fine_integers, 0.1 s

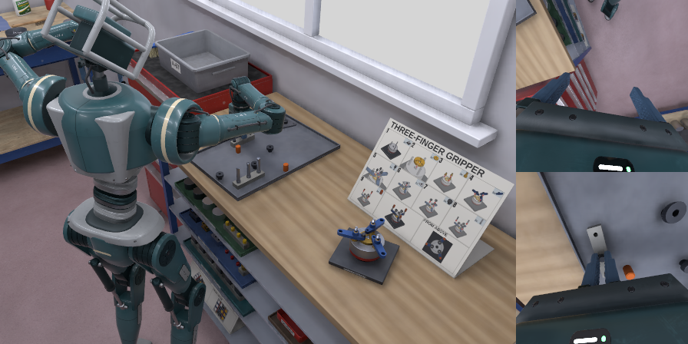R 537 -190 42, 0 0 -100, -52 -85 1, 10. L 331 248 287, 0 0 -100, -42 91 0, 110. Base. Camera -896 -809 1023, 75 29 -60, 36 -93 -1
53682,-18973,4234,30182,-8526,-44,1043,33089,24845,28711,-6780,30639,-16,11000,0,0,0

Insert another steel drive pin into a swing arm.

53724,-18958,4766,30177,-8534,-40,0,33082,24849,28712,-6781,30639,-17,11000,5,-3,3
